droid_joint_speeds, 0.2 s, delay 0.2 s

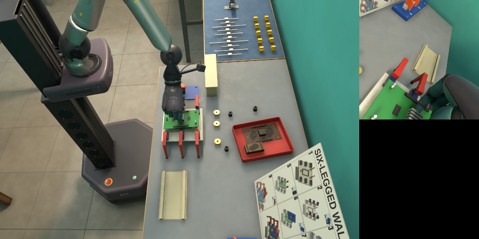R joints -8 40 -42 111 -21 29 94, 412 -283 104, -1 0 -100, -18 -98 0, 10, tips 15 29 124, 16 63 126, 7 45 63, -10 43 56, -22 41 51. Torso joints 681. Base. Camera 426 -919 972, -2 58 -81, 98 -13 -12

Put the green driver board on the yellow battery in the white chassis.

[0.02, 0.06, 0.01, 0.00, 0.01, -0.05, 0.02, 1.00, 0.000, 0.000, 0.000, 0.000, 0.000, 0.000, 0.000, 0.000, 0.000, 0.000, 0.000, 0.000, 0.000, 0.000, 0.000, 0.000, 0.000, 0.000, 0.00]
